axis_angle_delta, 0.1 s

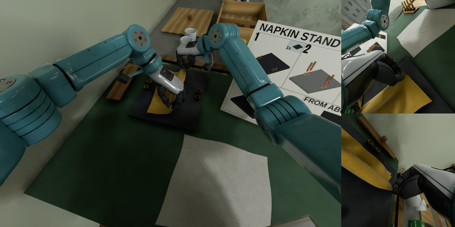R 722 -193 67, 30 -7 -95, 67 73 16, 0, tips 15 41 123, 21 53 125, 4 52 124. L 528 -92 63, 1 0 -100, 47 88 0, 0, tips 17 -42 122, 21 -56 124, 4 -52 124. Base. Head -12 52. Camera 177 -16 471, 61 -13 -79, -21 -98 0

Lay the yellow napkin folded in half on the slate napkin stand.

right position: -0.8 -1.5 -1.7; rotation: -0.99 -0.17 0.00 2.7; thumb: 0.2 1.3 -0.5; index: -0.1 -1.1 -0.5; middle: 0.1 -0.2 -0.2
left position: -0.7 -1.4 -1.5; rotation: -0.45 -0.79 0.42 0.1; thumb: 0.0 -0.9 -0.3; index: -0.1 0.8 -0.3; middle: 0.0 0.2 -0.1
